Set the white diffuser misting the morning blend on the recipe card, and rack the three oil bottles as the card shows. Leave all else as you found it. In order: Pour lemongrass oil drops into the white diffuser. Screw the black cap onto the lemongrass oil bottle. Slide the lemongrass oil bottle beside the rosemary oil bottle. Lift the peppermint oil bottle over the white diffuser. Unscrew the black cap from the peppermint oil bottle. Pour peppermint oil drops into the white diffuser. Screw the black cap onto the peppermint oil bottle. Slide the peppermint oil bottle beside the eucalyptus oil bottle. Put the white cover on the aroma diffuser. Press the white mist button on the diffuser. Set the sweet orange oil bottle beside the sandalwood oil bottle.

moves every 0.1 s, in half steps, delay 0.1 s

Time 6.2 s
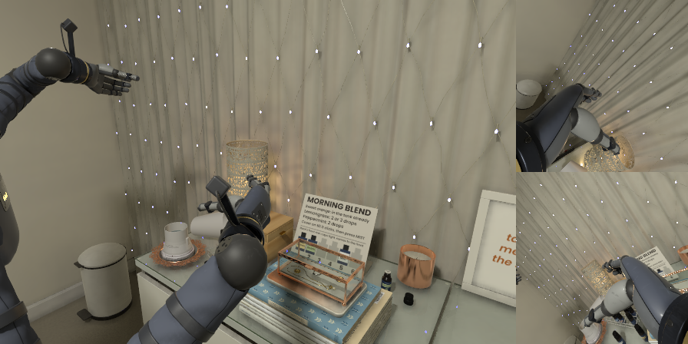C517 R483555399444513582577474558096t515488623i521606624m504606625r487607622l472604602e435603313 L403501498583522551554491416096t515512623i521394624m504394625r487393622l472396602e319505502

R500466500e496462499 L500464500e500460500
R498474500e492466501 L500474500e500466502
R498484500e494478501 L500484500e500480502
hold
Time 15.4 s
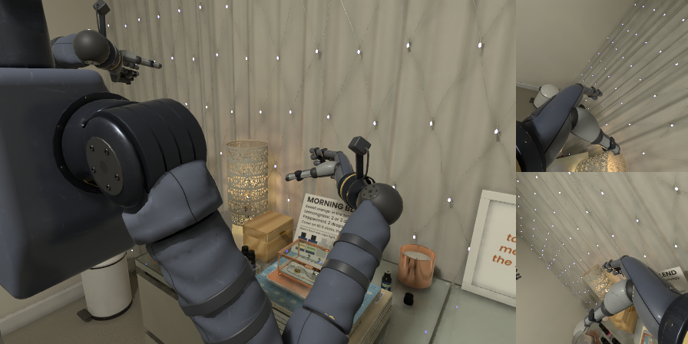C517 R523548423421513560556474579096t515488623i521606624m504606625r487606622l472604602e503594326 L417494493563522574577491437096t515512623i524395624m506394625r490460566l478461560e336496470

Rm502500500r502438465l506442491
Ri502500500r503452448l507441463
Rr502478457l505467455
Rl501493468
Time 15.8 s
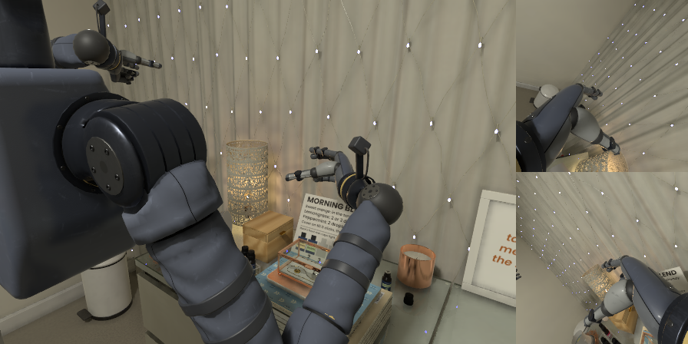C517 R523548423421513560556474579096t515488623i523605624m506606625r490540580l479540583e503594326 L417494493563522574577491437096t515512623i524395624m506394625r490460566l478461560e336496470

Rr500500495l500501489
Rt500502501i500499501m500498500r500501496l500500495 Lt500499500m500501500
R506504501499500496500r500500498l500500498 L502502500495500495500
R514510501496500491500i500496501m500498500r500500497l500500497 L502506498486500485500t500498501i500502501m500502500e496488491
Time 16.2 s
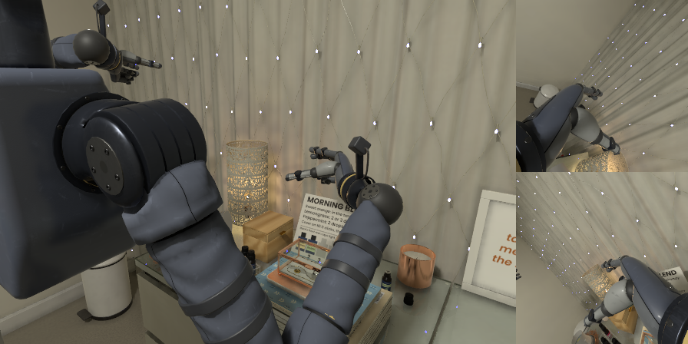C517 R524548423421513560556474579096t515489623i524605624m506605625r490540568l478539561e503594326 L417494493564522574577491437096t515512623i524395624m506394625r490460566l478461560e336496470

R524518502493498484500t500505501i500495501m500495500r500500499 L503512496476498473500t500498501m500502500e488482486
R534524502490498476500t500509502i500499500m500497500r500500499 L503518494464496461500t500496501i500505501m500502500e486490487
R546532504488498467500t500503501i500504499 L506526491452496451500t500494502i500503501l500500499e481508492
R554540506484496463500t500507500i500498498m500493500 L504534489443496443500t500484503i499506502m500506501r500499498l500500498e473526493
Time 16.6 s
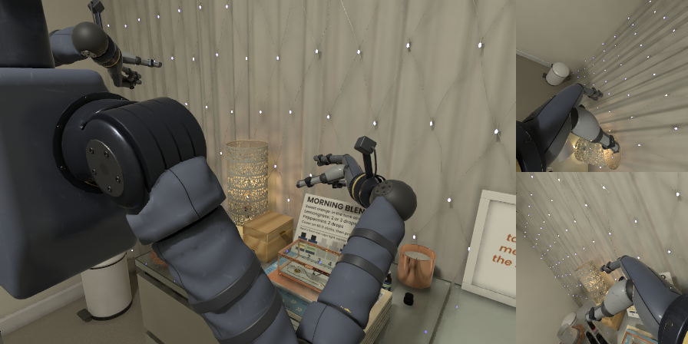C517 R530554423424528558551471581088t515495625i523596627m506601625r490540566l478539559e508591326 L418498491567522570572459444096t515509624i524399626m506396625r490460566l478461560e334494468

R558544506483496460500t500509499i500495498m500488500 L504538489437496442500t500496500i500504500m500505500r500499500l501500500e465534490
R557544508483496460500i500492499m500488500 L504538489435496442500i500502499m500505500r500500501
R555544508481494460500t500508499i500490499m500488500 L504538489435496442500i500500499m500504500l500500501
R556544506481492460500t500511500i500488500m500488500 L506540487433498443500t500500499i500502499m500505500
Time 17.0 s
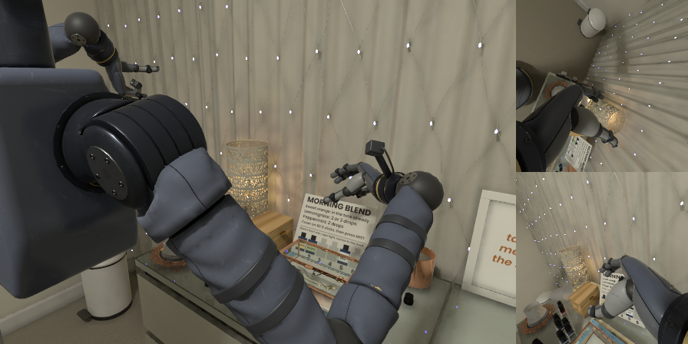C517 R543564425434556550538468587071t515505624i523591625m506589625r490540566l478539559e519584327 L420506488575522563544413478084t515502626i524403626m506402625r490460566l479461560e327500466

R558546506481492460500t500512500i500488500m500488500 L506540487430498447500t500498499i500505500
R557546508481492460500t500505500i500498500m500498500 L506540489430498449500t500495500i500506500m500504500
R555546508481492460500t501517498i500492499m500493498r500501498l501500498 L508540489428498450500i500505500m500505500
R555546508480492462500t500502500i500495500m500496500r500501500l501500500 L506542487427498452500t500494500i500505500m500505500
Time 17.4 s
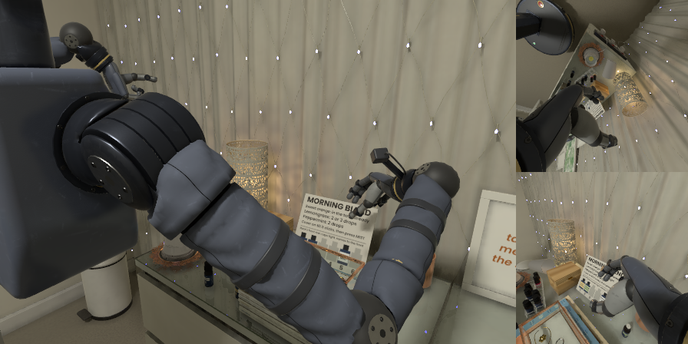C517 R556576426452580535523472593049t515515624i523580625m506579625r490540566l478539559e527576331 L422515485582521554505404529076t515499625i524408625m506407626r490460566l478461560e317512460

R555546508479492462500t499502500 L506544487427498452500t500497500i500505500m500505500
R555546510479490462500t500507499i500496500m500496500r500500501 L508544487425500454500t500495500i500505500m500505500
R555548510478490464500t500499500i500499500m501500500 L508544487422500457500i500505500m500505500
R555548510476490463500m500501500 L508544487422500459500t500495500i500505500m500505500
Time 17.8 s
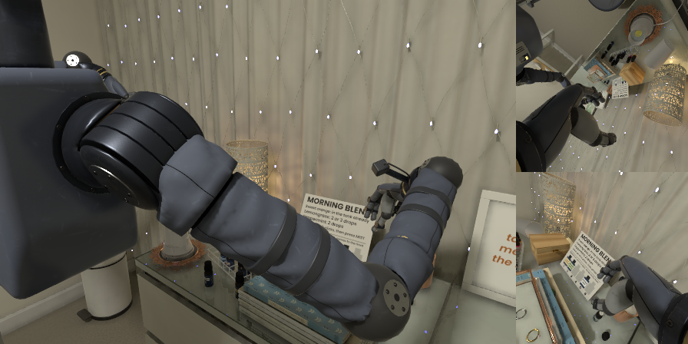C517 R569587427475595518509483598034t515524624i523573625m506573625r490540566l479539559e533570336 L424524482588519544476439576065t515494625i524414625m506414626r490460566l478461560e308519451

R547550509479490468500 L508546487422500461500t500491500i500505500m500505500e487516479
R540552505482492474500 L507544485421500463500t500490500i500505500m500505500e496514489
R528550503487494479500 L509542485421500467500i500505500m500505500e500508498
R518540503492496486500 L509542485418500469500t500497500i500505500m500505500
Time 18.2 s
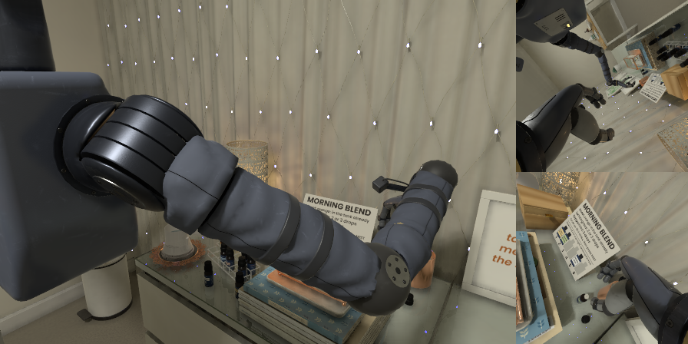C517 R580598428495600502500498600039t515520624i523574625m506574625r490540566l479539559e536566343 L425533479593517534466501594050t515485625i524420625m506420626r490460566l478461560e305523447

R510532502 L509544485416502471500i500502500m500502500
R504522501 L508542487416500472500t501488498i500506499m500506498r500500498l501500498
R500514500 L510542488415500474500t500499500i500502500m500502500r500500499l501500500
R498504500500500498500 L511544486417500477500t500492498i500505499m500505499l500500499e531502540
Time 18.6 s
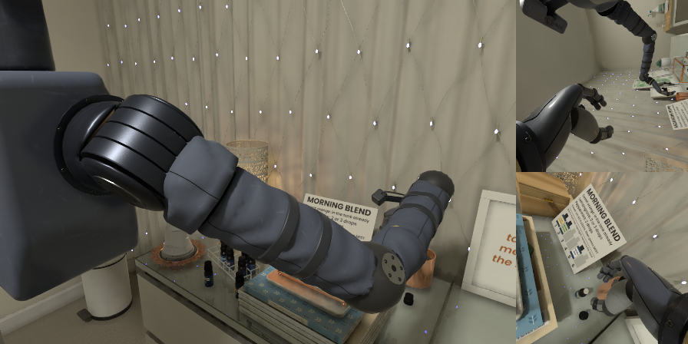C517 R582605428499600500499500600039t515520624i523574625m506574625r490540566l479539559e535567345 L427543475596516523473563573037t516478624i524426625m506426625r490460565l479461559e308523451

L509544485416502481500t499504501i500499501m500499501r500500501l500500501e535506543
L508544487414502482500i500499500e536516537
L510544488413502484500t500504501
L511544486413502488500
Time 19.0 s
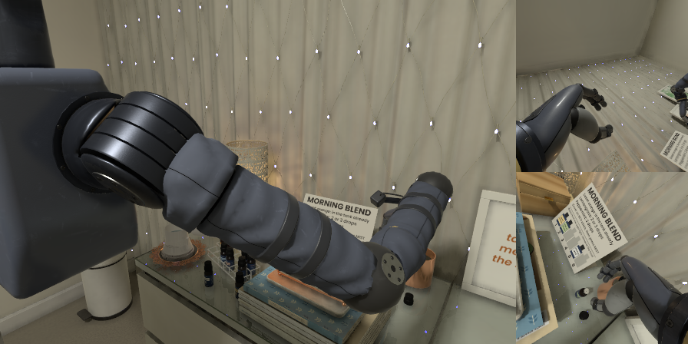C517 R582605428500600500499500600039t515520624i523574625m506574625r490540566l479539559e535567345 L430553472598513512485597518039t515480625i524426625m506426625r490460566l479461560e315525459

L511544486414504491500
L511544486414504493500
L509546485414504494500
L509546485413506496500
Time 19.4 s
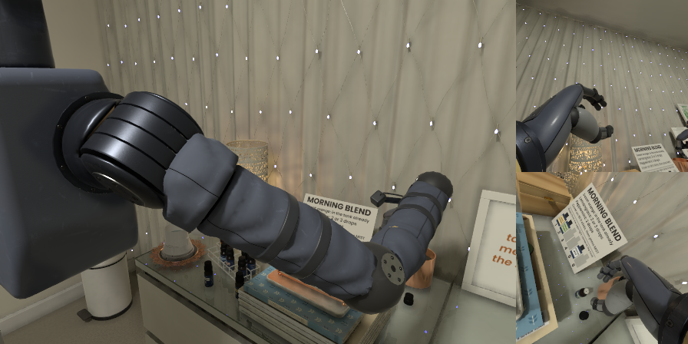C517 R582605428500600500499500600039t515520624i523574625m506574625r490540566l479539559e535567344 L432563468599510501492589454040t515480625i524426625m506425625r490460566l479461560e322531465

L511546486413506500500
L511546484414506503500
L511552482420508504500
L514560480426508505500
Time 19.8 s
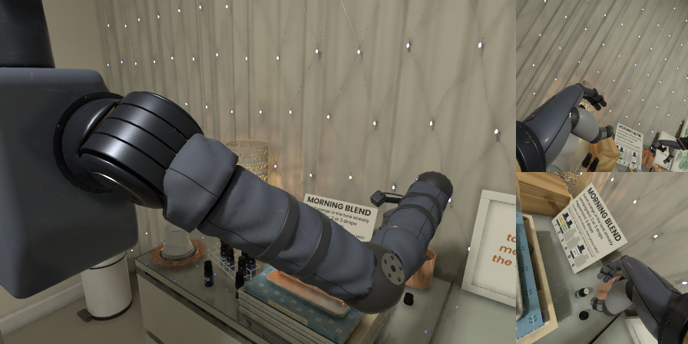C517 R582605428500600500499500600039t515520624i523574625m506574625r490540566l479539559e535567344 L434573464599507491488542410040t515480625i524426625m506425625r490460566l479461560e325536466

L514562480442506506500
L514560480459504505500
L511548484475502504500e516528503
L506534487489502502500
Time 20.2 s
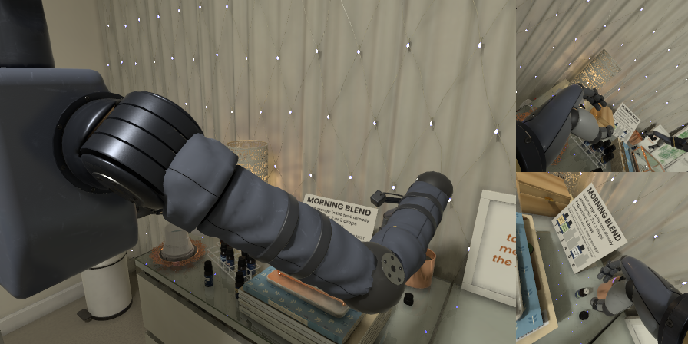C517 R582605428500600500499500600039t515520624i523574625m506574625r490540566l479539559e535567344 L437585460599505484484505401040t515480625i524426625m506425625r490460566l479461560e329540468

L503518492498500502500
L500506498
hold
hold
